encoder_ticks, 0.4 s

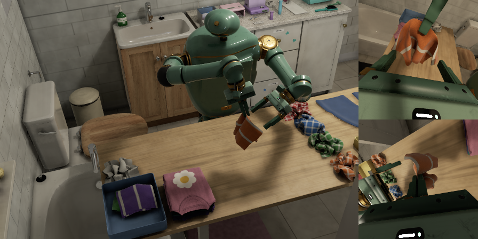R joints 125 25 -87 78 138 -106 99, 590 -81 322, 22 24 -95, -12 -96 -27, 2. L joints 77 10 -29 81 118 -107 0, 586 -15 279, 3 -85 -53, -100 -4 0, 108. Torso joints 239. Base. Camera 1690 -587 1243, -77 16 -62, 26 96 -7
3468,2327,1057,2937,3622,845,3169,2,2927,2162,1716,2967,3394,835,2043,108,239,0,0,2048

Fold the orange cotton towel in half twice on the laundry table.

3468,2327,1057,2937,3622,845,3169,4,2927,2162,1716,2967,3394,835,2043,108,239,0,0,2048
